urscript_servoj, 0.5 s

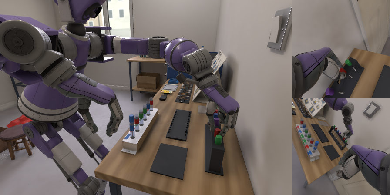R joints 97 101 -61 138 -88 54 -171, 376 -286 984, 0 0 -100, 87 50 0, 19, tips 15 30 125, 21 64 125, 4 64 125, -12 64 122. L joints 118 5 -94 61 70 -53 35, 656 -98 910, 0 0 -100, -87 49 0, 5, tips 15 -31 125, 16 -60 127, 7 -44 74, -10 -40 66. Torso joints 381. Base. Camera 588 -564 1190, -31 88 -37, 95 32 -2
servoj([1.6971, 1.7711, -1.0701, 2.4039, -1.5372, 0.9439, -2.9787]) # right
rq_move(204) # right
set_thumb([0.015, 0.030, 0.125]) # right
set_index([0.021, 0.064, 0.125]) # right
set_middle([0.004, 0.064, 0.125]) # right
set_ring([-0.012, 0.064, 0.122]) # right
servoj([2.0592, 0.0793, -1.6461, 1.0595, 1.2249, -0.9218, 0.6084]) # left
rq_move(241) # left
set_thumb([0.015, -0.031, 0.125]) # left
set_index([0.016, -0.060, 0.127]) # left
set_middle([0.007, -0.044, 0.074]) # left
set_ring([-0.010, -0.040, 0.066]) # left
set_torso([0.381])
set_base([0.000, 0.000, 0.0000])

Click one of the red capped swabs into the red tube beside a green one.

rq_move(203) # right
set_thumb([0.015, 0.029, 0.125]) # right
servoj([2.1289, 0.0831, -1.5875, 1.0667, 1.2742, -1.0076, 0.5737]) # left
rq_move(255) # left
set_thumb([0.017, -0.048, 0.119]) # left
set_index([0.018, -0.043, 0.120]) # left
set_middle([0.007, -0.044, 0.068]) # left
set_ring([-0.010, -0.040, 0.061]) # left
